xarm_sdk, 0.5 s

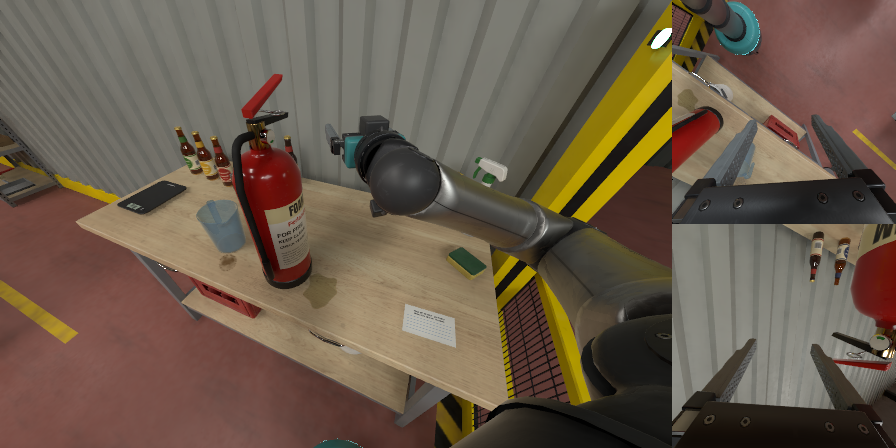R 472 -223 435, 97 -21 -9, 22 98 0, 80. L 419 349 395, 0 0 -100, 0 100 0, 80. Camera 88 -32 580, 69 -28 -67, -38 -93 0
right.set_servo_cartesian([472.2, -222.7, 435.4, 178.1, 84.7, 165.7])
right.set_gripper_position(850)
left.set_servo_cartesian([419.1, 349.1, 394.7, 180.0, 0.0, -180.0])
left.set_gripper_position(850)

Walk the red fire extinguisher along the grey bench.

right.set_servo_cartesian([463.7, -147.8, 463.1, 180.6, 85.7, 166.8])
left.set_servo_cartesian([419.3, 349.3, 394.7, 180.0, 0.0, -180.0])
